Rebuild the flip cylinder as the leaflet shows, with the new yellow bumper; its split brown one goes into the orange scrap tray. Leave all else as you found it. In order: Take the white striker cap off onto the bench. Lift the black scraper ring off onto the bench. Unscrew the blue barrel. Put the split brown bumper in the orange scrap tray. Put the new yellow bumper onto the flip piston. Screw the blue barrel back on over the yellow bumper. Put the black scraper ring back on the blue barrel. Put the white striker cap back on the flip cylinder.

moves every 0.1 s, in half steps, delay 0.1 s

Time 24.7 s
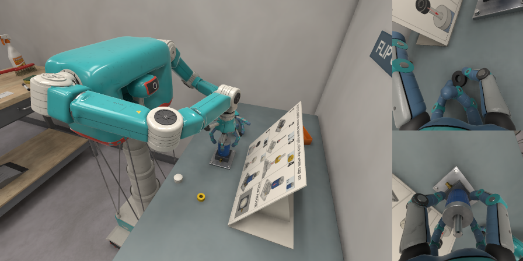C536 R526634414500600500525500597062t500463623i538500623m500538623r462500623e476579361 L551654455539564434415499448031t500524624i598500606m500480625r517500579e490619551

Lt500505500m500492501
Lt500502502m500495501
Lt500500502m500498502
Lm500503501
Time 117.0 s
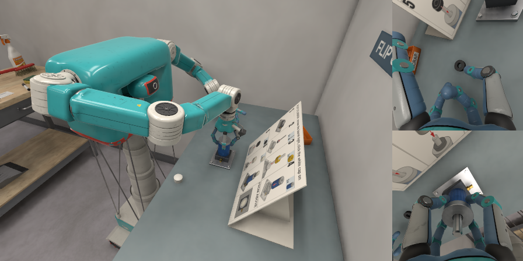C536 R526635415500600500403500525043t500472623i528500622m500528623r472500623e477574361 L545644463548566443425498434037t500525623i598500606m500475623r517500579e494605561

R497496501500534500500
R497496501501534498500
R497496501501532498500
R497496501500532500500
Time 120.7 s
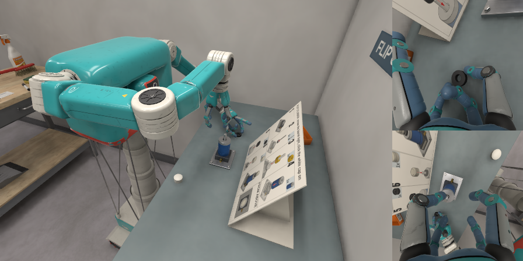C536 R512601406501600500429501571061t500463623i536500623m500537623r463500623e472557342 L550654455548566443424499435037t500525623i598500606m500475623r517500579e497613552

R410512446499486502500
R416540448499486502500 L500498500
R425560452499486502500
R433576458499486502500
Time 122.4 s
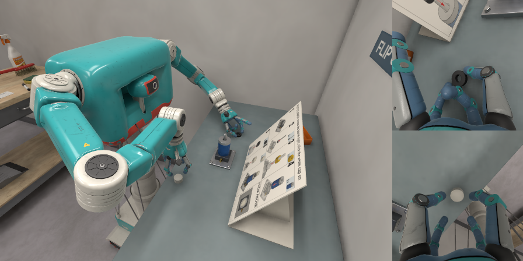C536 R479639385500600500414500551061t500463623i536500623m500537623r463500623e451579318 L551654455548566443424499435032t500522623i598500606m500477623r517500579e497613552

Lm500505500
Lm500506500
hold
Lt500498501m500505500
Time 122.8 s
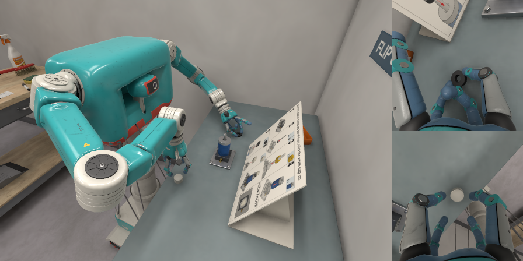C536 R479639385500600500414500551061t500463623i536500623m500537623r463500623e451579318 L551654455548566443424499435027t500521623i598500606m500481625r517500579e497613552

Lm500507498
Lt500496500m500509497
Lt500495498m500510496
Lt500494496m500510496
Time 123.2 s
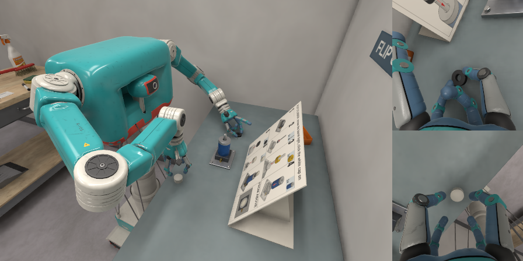C536 R479639385500600500414500551061t500463623i536500623m500537623r463500623e451579318 L551654455548566443424499435026t500521625i598500606m500482625r517500579e497613552

hold
R500502500t500505500i496500500m500496500r504500500 L499494502
R501518498t500506500i495500500m500495500 L498476499
R502536496t500506500m500495500r504500500 L496452494
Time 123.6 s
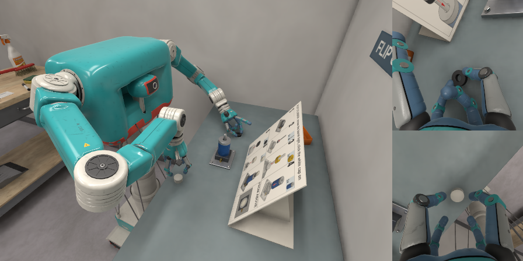C536 R479641384500600500414500551054t500467623i534500623m500534623r466500623e450580318 L550652455548566443425499434025t500521623i598500606m500482625r517500579e497612553

R500540496i496500500m500496500r504500500 L486434477500506500500
R499536497t500503499i496500499m500496499 L474426458500514500500
R500534500t500508498i490500498m500490498r510500498 L465428441500520500500
R500528500t500502500i499500500m500498500r501500500 L459436430500524500500
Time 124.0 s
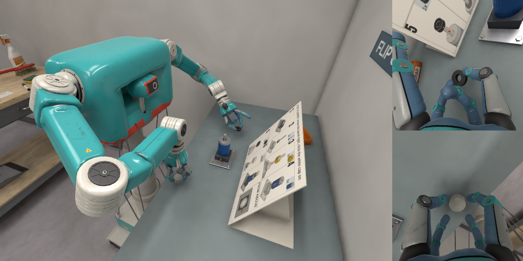C536 R479649384500600500414500551043t500472623i528500622m500528622r471500622e449585318 L546637447543566439419499441025t500521623i598500606m500482625r517500579e505609549

R498518499t500498501i502500501m500501501r500500501 L455440424500524500500
R497508501t500496501m500504501 L455440424500524500500
L456440426500524500500
L456440426500524500500
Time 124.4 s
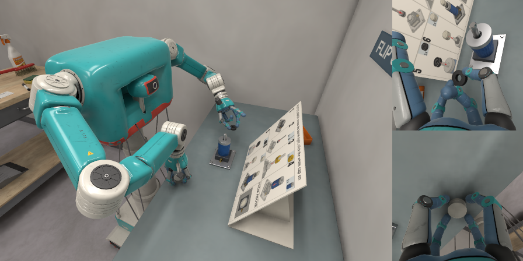C536 R479652384500600500414500551045t500471623i529500623m500529623r471500623e448587319 L536625430532566432410499457025t500521623i598500606m500482625r517500579e517608536

R500496500 L459442428500524500500
L462452436500522500500
L472478453500514500500
L481502472500508500500
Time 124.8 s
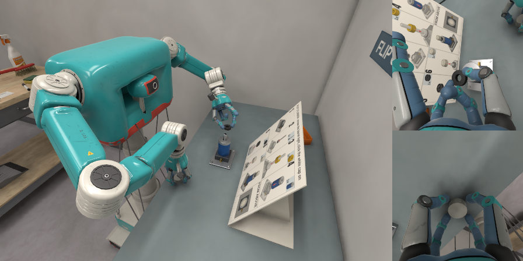C536 R479652384500600500414500551046t500470623i530500623m500530623r471500623e448587319 L528616416521566428404499471025t500521623i598500606m500482625r517500579e525606521

L490508487
L497504497497502501500
hold
hold
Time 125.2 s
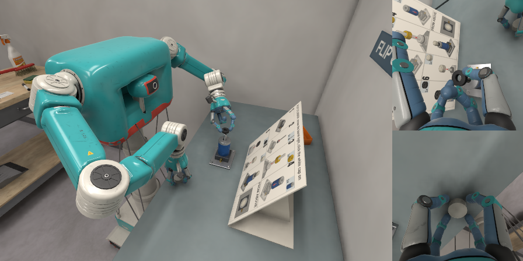C536 R479652384500600500414500551046t500470623i530500623m500530623r471500623e449587319 L527618414519566427404498473025t500521623i598500606m500482625r517500579e524607520

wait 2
Rt500505500i495500500m500495500r506500500
hold
Rt500505500i495500500m500495500r506500500
Rt500505500i495500500m500495500r506500500
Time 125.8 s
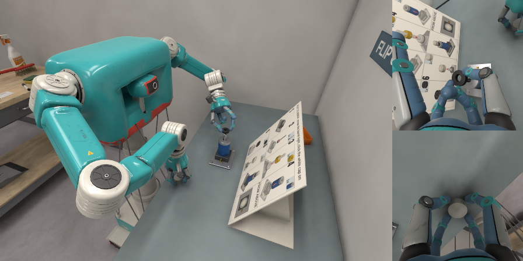C536 R479652384500600500414500551038t500475623i526500623m500526623r475500623e449587319 L527618414519566427404498473025t500521623i598500606m500482625r517500579e524607520

Rt500505500i495500500m500495500r506500500
Rt500505500i495500500m500495500r506500500
Rt500501500i499500500m500499500r502500499
Rt500508496i489500495m500490495r512500494
